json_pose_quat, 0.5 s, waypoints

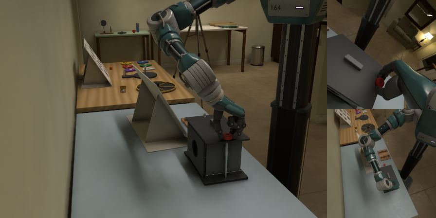R 385 -31 165, 0 -1 -100, -83 56 -1, 22, tips 16 28 124, 24 64 126, 6 65 124, -10 41 57, -22 41 52. Base. Camera 1208 411 575, -72 -61 -33, -64 77 -2
{"arm": {"position": [0.385, -0.031, 0.165], "rotation": [0.003, 0.471, -0.882, 0.007], "gripper": 0.022, "thumb": [0.016, 0.028, 0.124], "index": [0.024, 0.064, 0.126], "middle": [0.006, 0.065, 0.124], "ring": [-0.010, 0.041, 0.057], "little": [-0.022, 0.041, 0.052]}, "base": [0.000, 0.000, 0.000]}

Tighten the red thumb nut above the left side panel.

{"arm": {"position": [0.387, -0.030, 0.165], "rotation": [0.000, -0.035, -0.999, 0.003], "gripper": 0.007, "thumb": [0.016, 0.045, 0.120], "index": [0.022, 0.053, 0.123], "middle": [0.006, 0.059, 0.122], "ring": [-0.010, 0.043, 0.056], "little": [-0.021, 0.041, 0.052]}}
